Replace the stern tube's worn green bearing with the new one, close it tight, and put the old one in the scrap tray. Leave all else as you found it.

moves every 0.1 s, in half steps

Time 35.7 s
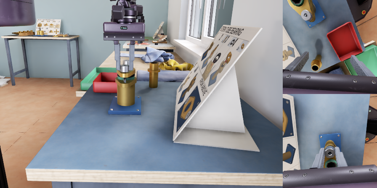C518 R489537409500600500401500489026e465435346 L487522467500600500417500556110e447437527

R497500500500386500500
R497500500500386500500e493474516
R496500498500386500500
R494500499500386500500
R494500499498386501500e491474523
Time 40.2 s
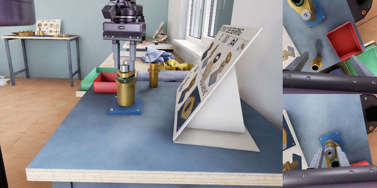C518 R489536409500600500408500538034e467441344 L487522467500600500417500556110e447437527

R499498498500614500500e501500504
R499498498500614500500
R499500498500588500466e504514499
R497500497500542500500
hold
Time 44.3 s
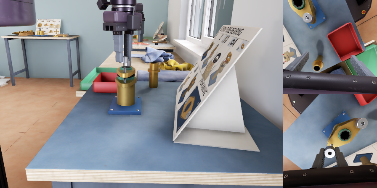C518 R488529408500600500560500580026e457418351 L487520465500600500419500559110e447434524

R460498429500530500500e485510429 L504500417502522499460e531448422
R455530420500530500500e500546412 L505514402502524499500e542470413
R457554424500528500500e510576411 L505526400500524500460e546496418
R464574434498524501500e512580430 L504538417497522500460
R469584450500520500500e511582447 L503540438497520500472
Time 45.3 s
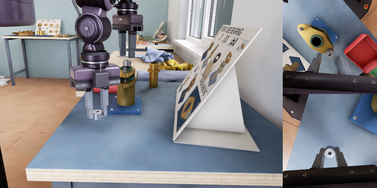C518 R473564382500600500587500550026e459454321 L489531435500600500440500580042e461431498

R497532500
R500518503
R498512501e503520503
R498506501e499514496
Re501508502
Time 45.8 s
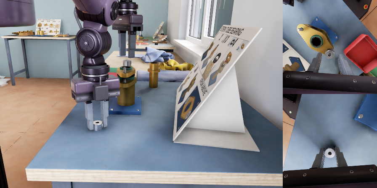C518 R473569381500600500587500550026e459459321 L489531435500600500440500580042e461430498

L498500501
hold
hold
hold
R498498501
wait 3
R498498501500500500510 L498506501
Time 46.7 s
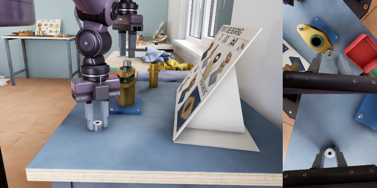C518 R473569381500600500587500550026e459459321 L489531435500600500440500580042e461431498

L497514500
L497522500
L498526501
L498522501
L498512501
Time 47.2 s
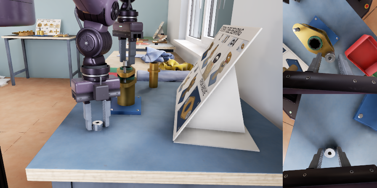C518 R473569381500600500587500550036e459459321 L489536435500600500440500580042e463434497

L498504501
hold
L498500501499500498460
L498500501499500498460
L497500503500500500460
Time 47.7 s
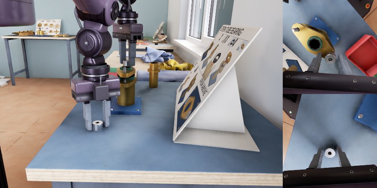C518 R473569381500600500587500550036e459459321 L489538435500600500440501580037e463434497

L496500501500500500463
hold
hold
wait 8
L497498500500452500500
L497498500500404500500
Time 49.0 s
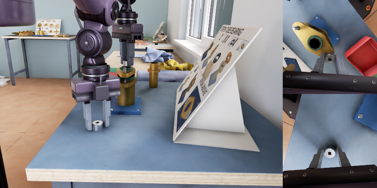C518 R473569381500600500587500550036e459459321 L489538435500600500429500571026e463435497

L500498500500386500500
L498498501500384500500
L498498501499384498500
L498498501499386498500e504520507
L498498501500386500500e502502499
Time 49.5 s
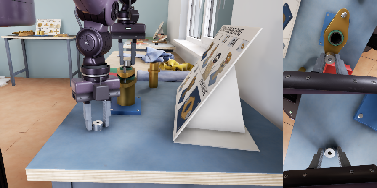C518 R473569381500600500587500550036e459459321 L489538435500600500402500480026e465442500

R497498503 L497498500500386500500e502502499
L497498500499386498500e500498500
L497498500499386498500e500500500
L497498500500386500500e502502499
L497498500500386500500e500498497
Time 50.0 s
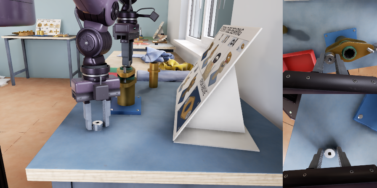C518 R473569382500600500587500550036e460459322 L489537435500600500483500401026e465442500

L497498500500386500500
L497498500500386500500e502504499
L497498500500386500500e500496497
L496498498500386500500e499490496
L496498498500386500500
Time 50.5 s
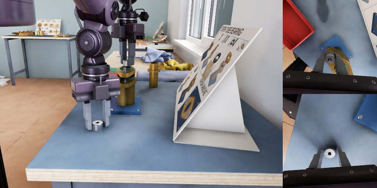C518 R473569382500600500587500550036e460459322 L489537436500600500579500439026e464441500

L496498498500386500500e502502496
L496498498500386500500e502502499
L497498497500386500500e502500496
L499498498500386500500e502502496
L499498498499386498500e502504499
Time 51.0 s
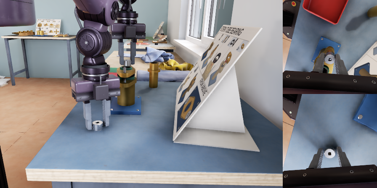C518 R473569382500600500587500550036e460459322 L489537436500600500591500542026e465442500

L499498498499386498500e500500497
L499498498500394500510
L499498498500434500508
hold
hold
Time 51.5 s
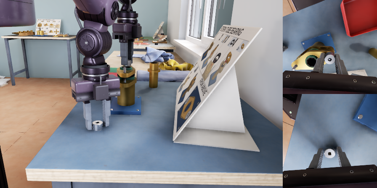C518 R473569382500600500587500550036e459459322 L489537436500600500539500592026e465443501

hold
hold
L498500501500508500500e500494497
L497500503499548498500e498484494
L498498501499592498500
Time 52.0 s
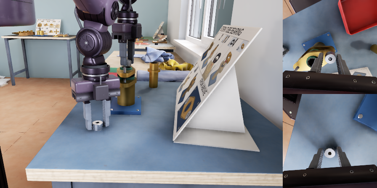C518 R473569382500600500587500550036e460459322 L489537435500600500553500585034e465441500

L497498503500610500500
L498498501500612500500e496476485
L497500500500614500500
L498498501502614499500
L498498501502614499500e493472482
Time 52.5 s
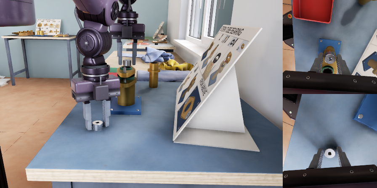C518 R473569382500600500587500550036e460459322 L489537435500600500600500493034e463435497

L497498503500614500500
L498498501500614500500e492472484
L498498501500614500500
L498498501500614500500e491472479
L496500501500614500500
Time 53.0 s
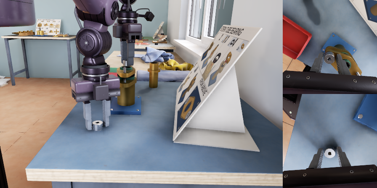C518 R473569382500600500587500550036e460459322 L489537435500600500540500408034e460427492

L496500501499614498500e498492491
L498498501499614498500e501504502
L500498503500614500500e502502499
L498498501500614500500e503504497
L497498500500614500500
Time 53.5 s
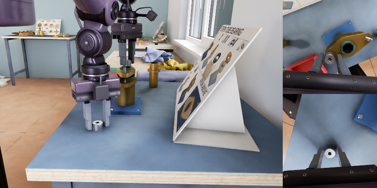C518 R473569382500600500587500550036e460459322 L489537435500600500446500416034e460425491

L496500501500614500500e502502499
L498498501500614500500e504508502
L500500503500614500500e502504499
L498500501500614500500e502502499
L496498501500614500500e502500496
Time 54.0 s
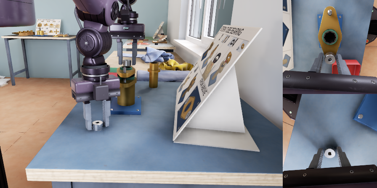C518 R473569382500600500587500550036e459459322 L489537435500600500402500520034e460425491

L497498503500614500500e502502499
L498500501500606500466
L498500501500564500500
L498498501500522500500
hold
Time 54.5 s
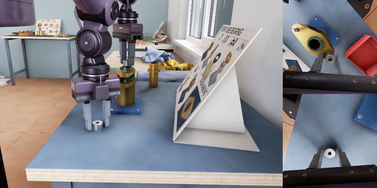C518 R473569382500600500587500550036e459459322 L489537435500600500440500580034e459424490

L498498501
L500498500499500498500
L500498500499492498500
L500498500499452498500
L498498501499408498500
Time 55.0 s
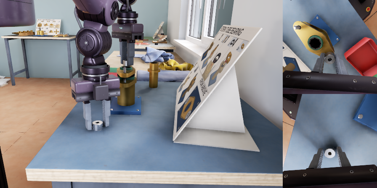C518 R473569382500600500587500550036e459459322 L489537435500600500428500570026e460425491

L498498501500390500500
L498498501500386500500
L498498501499386498500
L498498501500386500500
L498498501500386500500
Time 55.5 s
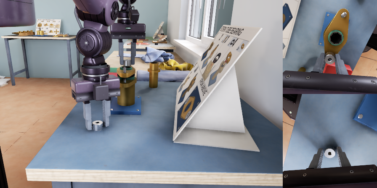C518 R473569382500600500587500550036e459459322 L489537435500600500402500481026e463434497

L497498500500386500500e508524509
L497498500500386500500
L497498500500386500500
L497498500500386500500
L497498500500386500500e505520506
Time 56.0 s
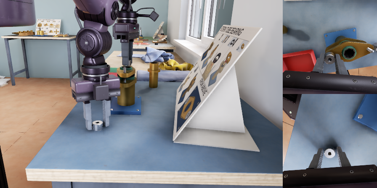C518 R473569382500600500587500550036e460459322 L489537435500600500483500401026e464441500

L497498500500386500500e502502499
L497498500500386500500e502502496
L497498500500386500500e502504499
L497498500500386500500e502502496
L497498500500386500500e502502499
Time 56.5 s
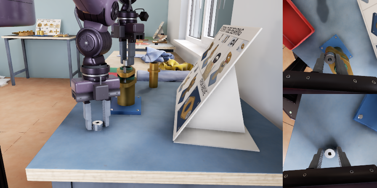C518 R473569382500600500587500550036e460459322 L489537436500600500579500439026e465442500

L497498500500386500500e500496497
L497498500500386500500
L499498498500386500500e502502499
L499498498500386500500e502500496
L499498498500386500500e500496497
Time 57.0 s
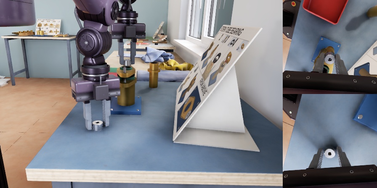C518 R473569382500600500587500550036e460459322 L489537436500600500591500542026e465442500

L499498498499386498500e500500500
L499498498499394498500
L499498498500434500500
hold
L499498498499496498500
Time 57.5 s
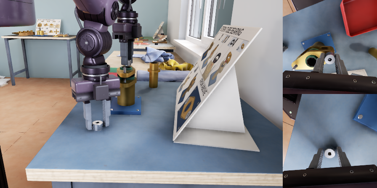C518 R473569382500600500587500550036e460459322 L489537436500600500540500592026e465444501

hold
hold
L499498498499502498510
L499498498499502498508
hold
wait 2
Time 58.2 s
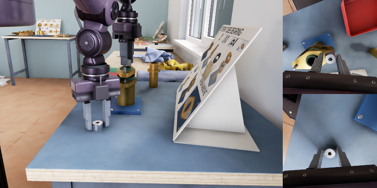C518 R473569382500600500587500550036e459459322 L489537435500600500539500592034e465444501

hold
L497500503500508500500
L497500503500548500500e498484494
L498498501500592500500
L498496501500610500500
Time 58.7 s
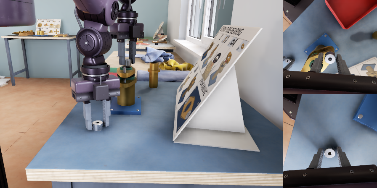C518 R473569382500600500587500550036e459459322 L489537435500600500577500564034e464441500

L498498501500614500500e495476488
L498500501500614500500
L498498501500614500500e494474484
L497498503500614500500
L497498500499614498500e493472482
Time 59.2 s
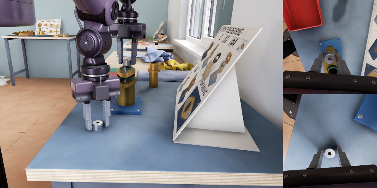C518 R473569382500600500587500550036e460459322 L489537435500600500592500462034e463434497

L497498500499614498500
L498498501502614499500
L498500501502614499500e492474478
L498500501500614500500
L497498503500614500500e495486488
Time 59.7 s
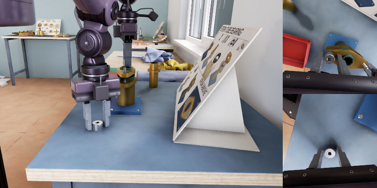C518 R473569382500600500587500550036e460459322 L489537435500600500508500400034e460426492

L497498503500614500500
L497498500500614500500e502502499
L498498501500614500500
L500500503500612500500e500502500
L498498501500614500500e503506503
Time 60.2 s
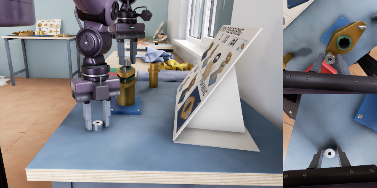C518 R473569382500600500587500550036e460459322 L489537435500600500416500446034e459425491

L497498503500614500500e502502499
L497498503500614500500e503502500
L497500500500614500500e504506502
L498500501500614500500e502504499
L498500501500614500500e502504499
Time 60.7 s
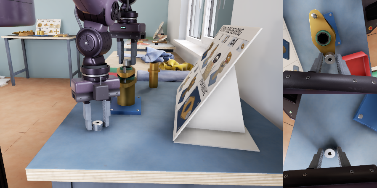C518 R473569382500600500587500550036e460459322 L489537435500600500414500550034e460425491

L498498501500606500466
L498498501500566500500e501498494
L496498501500522500500
hold
hold
hold
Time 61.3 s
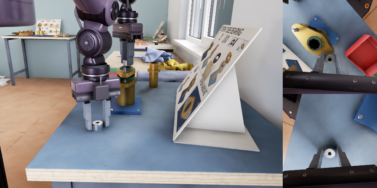C518 R473569382500600500587500550036e460459322 L489537435500600500440500580026e459424491

L498498501500492500500
L498498501500452500500
L497498500499408498500
L497498500499390498500
L497498500500386500500
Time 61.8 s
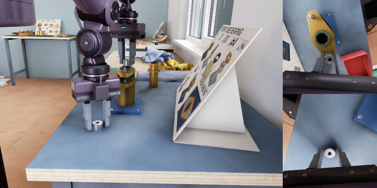C518 R473569382499600500587500550036e459459322 L489537435500600500406500534026e461429494

L497498500499386498500
L497498500499386498500e509526514
L497498500500386500500
L497498500500386500500
L497498500499386498500
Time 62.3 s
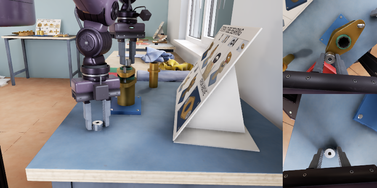C518 R473569382500600500587500550036e459459322 L489537435500600500419500441026e463437498

L497498500499386498500e506524508
L497498500500386500500
L497498500500386500500
L497498500500386500500e502506499
L497498500500386500500
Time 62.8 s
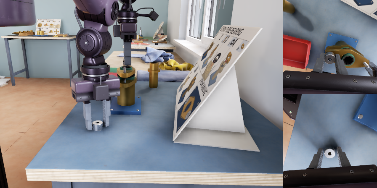C518 R473569382500600500587500550036e460459322 L489537435500600500526500403026e465442500

L497498500500386500500e500498497
L497498500500386500500e500496497
L497498500500386500500e501494494
L497498500500386500500e502500496
L497498500500386500500e502502499
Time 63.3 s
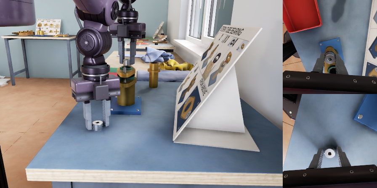C518 R473569382500600500587500550036e460459322 L489537436500600500598500478026e464441500

L497498500500386500500e500498497
L497498500500386500500
L499498498500386500500e502502499
L499498498500386500500e502500496
L499498498499394498510
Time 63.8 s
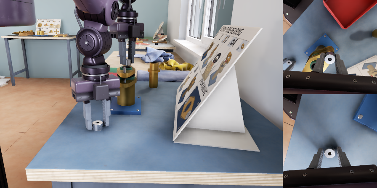C518 R473569382500600500587500550036e460459322 L489537436500600500565500576026e465442500

L499498498499434498508
L499498498500476500500
hold
L497500503500508500500
L497500503500550500500e497486497
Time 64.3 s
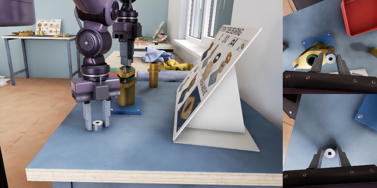C518 R473569382500600500587500550036e460459322 L489537435500600500541500591034e465444501

L497500503500592500500
L498498501500610500500
L498498501500614500500e495474488
L497498500499614498500
L497498500499614498500
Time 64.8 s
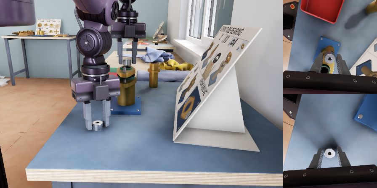C518 R473569382500600500587500550036e460459322 L489537435500600500597500526034e463437499

L498498501500614500500e494474484
L498498501500614500500
L498498501500614500500
L497500503500614500500e491470479
L497500503500614497500
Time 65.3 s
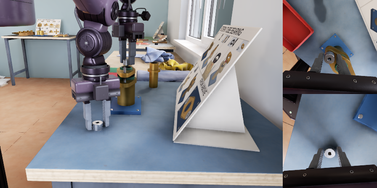C518 R473569382500600500587500550036e460459322 L489537435500600500567500426034e461429494

L497498500499614498500
L498498501500614500500
L500498503500614500500e498490488
L498498501500614500500e503504500
R498500501 L498498501500614500500
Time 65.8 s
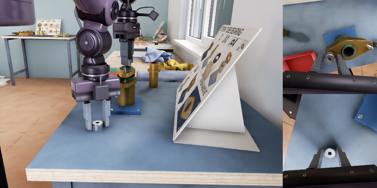C518 R473569382500600500587500550036e460459322 L489537435500600500455500411034e460425491

L497500500500614500500e502504499
L497498500499614498500e503504500
L497498503499614498500e501502502
L497498503500614500500e502502499
L497500503500614500500e501502494
